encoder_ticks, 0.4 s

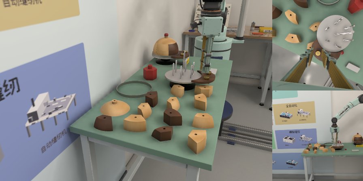R joints 14 39 90 0 50 74, 844 -198 138, 0 0 -100, -100 -4 0, 35. Torso joints 41. Base. Camera 1923 -397 512, -90 -12 -43, -12 99 -2
2203,2497,3075,2044,2619,2892,35,41,0,0,2048

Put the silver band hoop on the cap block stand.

2260,2524,2972,2045,2699,2834,15,41,0,0,2048
